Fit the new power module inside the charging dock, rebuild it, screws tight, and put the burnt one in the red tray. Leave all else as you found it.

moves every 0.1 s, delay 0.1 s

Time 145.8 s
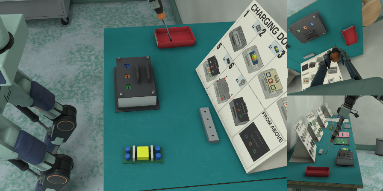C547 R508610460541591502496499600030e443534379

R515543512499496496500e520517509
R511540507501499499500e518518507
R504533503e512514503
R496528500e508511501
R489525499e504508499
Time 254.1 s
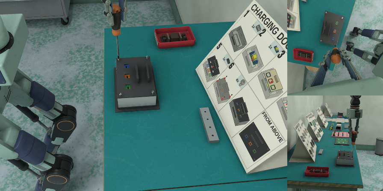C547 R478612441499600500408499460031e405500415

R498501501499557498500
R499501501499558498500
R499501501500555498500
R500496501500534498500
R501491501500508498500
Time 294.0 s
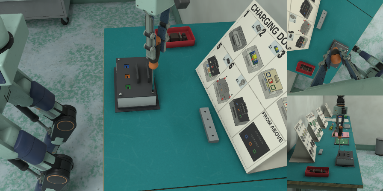C547 R507612402500600499419499441031e427508411

R499504501501559499500
R498504501501559498500
R498504501501558498500
R498504501501559499500
R499504502501559499500e499499506
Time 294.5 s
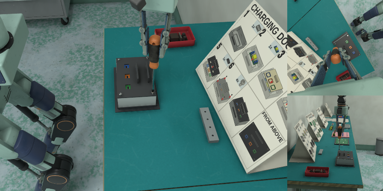C547 R506612402500600499411500545031e427508417

R498503502501556499500
R499498502501535499500
R500493501501508500500
R502492501501478500500
R502496499500455500500
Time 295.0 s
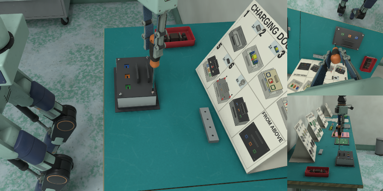C547 R506610402500600500433500574031e425507418

R503499499500445500500
R503500500500443500500
R502500500500442500500
R502500500500442500500
R502500501500443500500
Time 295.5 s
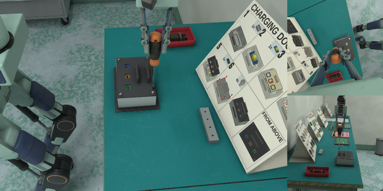C547 R507610402500600500403500476031e426508413

R502500502499442501500
R501500502500443501500
R501500502500442500500e499501488
R500500502500442500500
R500500502500442500500
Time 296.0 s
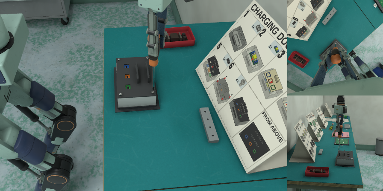C547 R508610403500600500478500402031e425508408

R500501503500442501500
R499501502500442501500
R498500502500442501500
R497500501500442500500
R497500501500442500500e496501487
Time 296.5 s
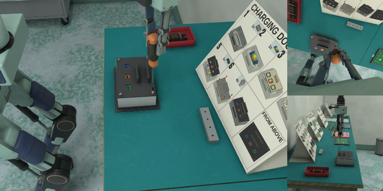C547 R507610405500600500578500438031e424509403

R498500500500443501500
R498500499500442501500
R498500499500441500500
R497500499500442500500
R498501499500447501500
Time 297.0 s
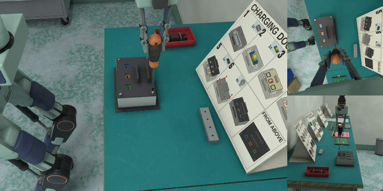C547 R506610404500600500591500541031e423510396

R499506499500466501500
R500509499500489500500
R500506500
R500504501500500500500
hold
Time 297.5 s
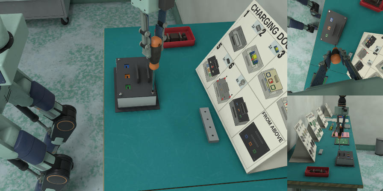C547 R506612404500600499575500567031e424511394

hold
R501504500501525500500
R502504501501549499500
R502504502500558499500
R502504502500559499500
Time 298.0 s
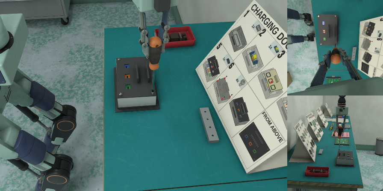C547 R506612404500600499599500516030e424510399

R503504501501560499500
R503504500501559500500e504500507
R502504500501559500500
R501504500501558499500
R501504500501559499500
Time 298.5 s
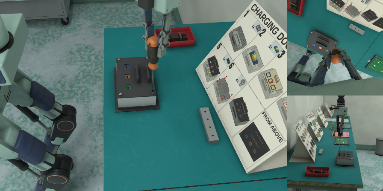C547 R507612404500600499558499418031e425509404

R502504499501559500500
R501504499502559500500
R500504499501558499500
R499504500501559499500
R500504500501559499500
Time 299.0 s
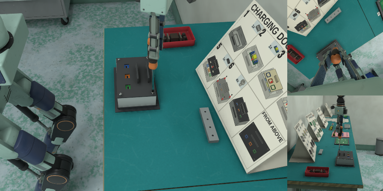C547 R508612403500600499453499412031e427508410

R499504500502560499500
R499504500502560499500
R499504501501559499500
R499504501501559499500
R499504501501559498500e498499506
